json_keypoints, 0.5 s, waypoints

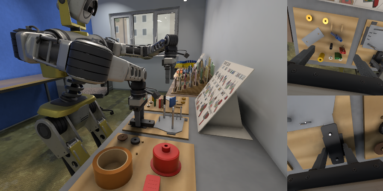R 342 -28 20, 1 0 -100, 1 -100 0, 44. L 435 243 162, 0 0 -100, -7 -100 0, 110. Base. Camera 542 -583 323, -29 91 -30, 95 30 -2
{"right": {"points": [340.9, -28.1, 140.1, 341.3, 4.2, 20.2, 341.8, -59.8, 20.0]}, "left": {"points": [435.0, 243.5, 282.0, 430.2, 178.4, 162.2, 439.9, 308.0, 161.8]}, "base": [0.0, 0.0, 0.000]}

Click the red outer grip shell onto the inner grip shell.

{"right": {"points": [347.7, -41.1, 176.8, 350.0, -6.4, 56.8, 346.3, -76.3, 56.9]}, "left": {"points": [434.8, 243.6, 281.8, 430.0, 178.5, 162.0, 439.7, 308.1, 161.6]}}
